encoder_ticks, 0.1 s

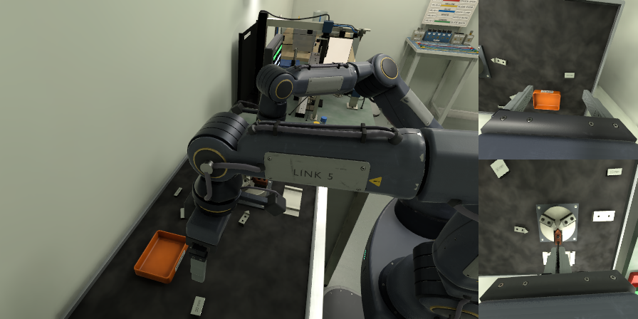R joints -22 57 41 55 -45 94 -143, 496 98 1084, 0 0 -100, 33 -94 0, 4. L joints 14 11 -2 81 -19 77 2, 446 413 1118, 10 3 -99, -28 96 0, 100. Torso joints 522. Base. Camera 260 633 1530, 41 -68 -60, -85 -53 3
1793,2696,2513,2677,1532,3122,424,4,2210,2168,2030,2974,1831,2919,2069,100,522,0,0,2048

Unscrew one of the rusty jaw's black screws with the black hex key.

1792,2693,2512,2676,1534,3124,428,0,2210,2168,2030,2973,1831,2920,2069,100,521,0,0,2048
